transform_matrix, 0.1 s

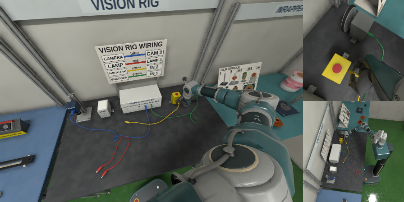R 499 -473 37, 33 50 -80, -19 -80 -57, 0, tips 18 35 106, 19 55 108, 7 45 63, -10 43 56, -22 42 51. Base. Camera 120 -42 712, 57 -30 -77, -47 -88 0
matrix: 0.924 -0.192 0.330 0.499 -0.343 -0.798 0.496 -0.473 0.168 -0.571 -0.803 0.037; gripper: 0.000; thumb: 0.018 0.035 0.106; index: 0.019 0.055 0.108; middle: 0.007 0.045 0.063; ring: -0.010 0.043 0.056; little: -0.022 0.042 0.051
base: 0.000 0.000 0.000

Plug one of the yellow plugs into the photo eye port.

matrix: 0.924 -0.192 0.331 0.502 -0.344 -0.798 0.496 -0.475 0.169 -0.572 -0.803 0.037; thumb: 0.020 0.052 0.097; index: 0.022 0.039 0.098; middle: 0.007 0.045 0.064; ring: -0.010 0.043 0.057
